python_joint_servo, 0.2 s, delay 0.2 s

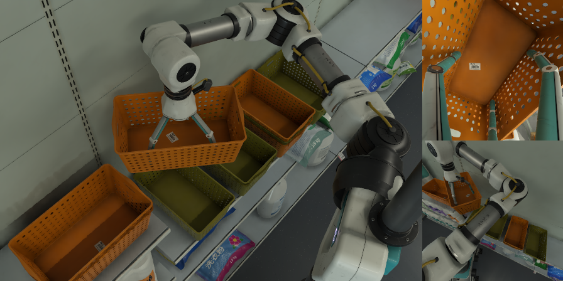R joints 98 44 -80 102 -81 104 119, 463 -134 482, -1 1 -100, -51 86 1, 175, tips 0 -90 201, 83 47 199, -83 47 200. Torso joints 549. Base. Camera 162 447 1443, 20 -53 -82, -92 -39 2
arm.servo_j([1.710, 0.762, -1.401, 1.775, -1.410, 1.809, 2.074])
arm.gripper.move(0.175)
arm.move_thumb(0.000, -0.090, 0.201)
arm.move_index(0.083, 0.047, 0.199)
arm.move_middle(-0.083, 0.047, 0.200)
torso.move(0.549)
base.move(0.000, 0.000, 0.000)

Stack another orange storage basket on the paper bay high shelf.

arm.servo_j([1.746, 0.577, -1.448, 1.632, -1.402, 1.778, 1.813])
arm.move_thumb(0.000, -0.117, 0.190)
arm.move_index(0.090, 0.065, 0.193)
arm.move_middle(-0.091, 0.066, 0.193)
torso.move(0.547)
